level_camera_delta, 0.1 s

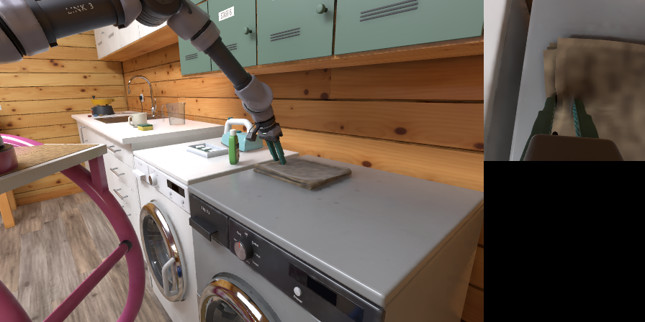R 129 255 935, 34 91 25, 61 -1 -79, 23. Camera 284, -1 26 97, 100 3 0

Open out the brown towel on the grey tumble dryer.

R500501500501500500496
